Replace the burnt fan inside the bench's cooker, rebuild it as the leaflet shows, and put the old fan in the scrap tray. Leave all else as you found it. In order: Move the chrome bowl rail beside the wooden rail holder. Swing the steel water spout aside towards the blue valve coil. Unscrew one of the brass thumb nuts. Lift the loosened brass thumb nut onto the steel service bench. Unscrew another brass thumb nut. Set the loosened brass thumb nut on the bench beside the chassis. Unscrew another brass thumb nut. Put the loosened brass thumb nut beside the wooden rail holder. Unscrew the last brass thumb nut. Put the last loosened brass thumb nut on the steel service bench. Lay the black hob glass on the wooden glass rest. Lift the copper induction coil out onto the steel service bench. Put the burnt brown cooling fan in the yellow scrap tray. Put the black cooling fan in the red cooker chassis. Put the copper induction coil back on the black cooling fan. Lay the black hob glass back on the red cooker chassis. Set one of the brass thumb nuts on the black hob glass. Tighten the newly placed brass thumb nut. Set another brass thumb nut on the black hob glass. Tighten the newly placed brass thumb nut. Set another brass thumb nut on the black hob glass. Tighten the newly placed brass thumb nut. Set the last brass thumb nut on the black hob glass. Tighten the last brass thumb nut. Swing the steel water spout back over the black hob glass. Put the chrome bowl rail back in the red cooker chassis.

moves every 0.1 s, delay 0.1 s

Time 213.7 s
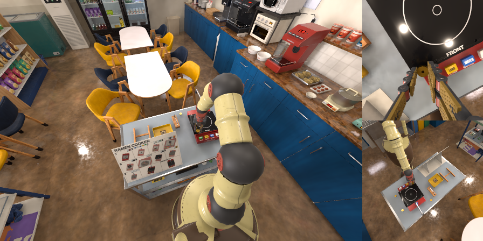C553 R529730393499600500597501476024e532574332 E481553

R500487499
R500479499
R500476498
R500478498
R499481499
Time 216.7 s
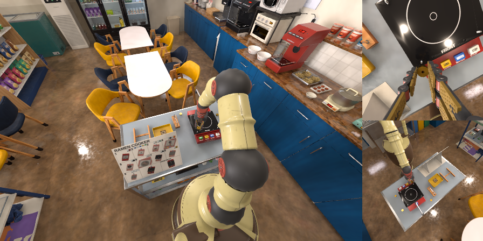C554 R530718393499600500597501476024e532567325 E481553

hold
hold
hold
hold
R499507500
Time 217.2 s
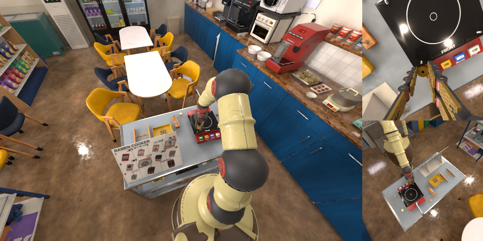C554 R530718392499600500597501476024e532567325 E481553

R498516501
R498519501
R499517501
R499513499
R499510498
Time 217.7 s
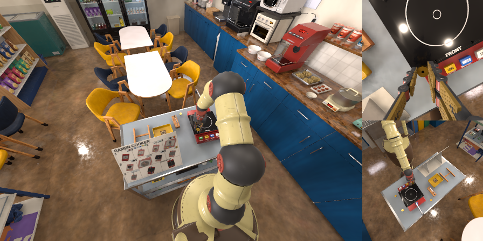C554 R529727393499600500597501476024e532573330 E481553

R500507498
R500507499
R500504500
hold
hold
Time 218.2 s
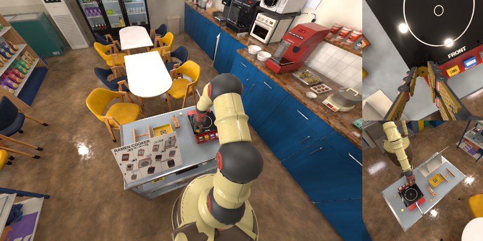C554 R529731393499600500597501476024e531575332 E481553

R500501500
R499503500501504500500
R499502500500524500500
R500499500500546500500
R500498500501557500500
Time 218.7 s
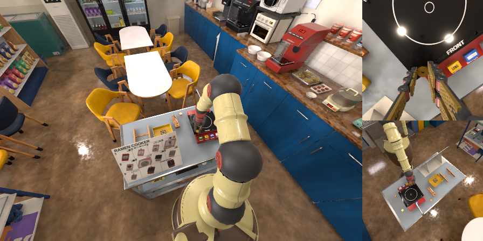C554 R529732393499600500583501444024e531576333 E481553

R500498500501560500500
R500498499500560500500
R500498499500559500500
R500498498501559500500
R500498498500559500500
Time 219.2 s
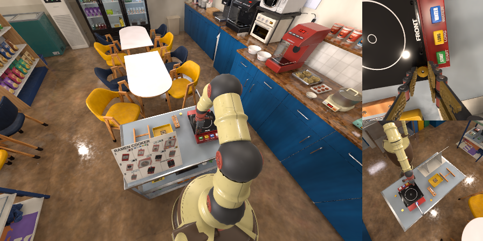C554 R530732392500600501485501401024e531576333 E481553

R500498498500559500500
R500499498500559500500
R499499498500559500500
R499499498500559500500
R499499497500559500500
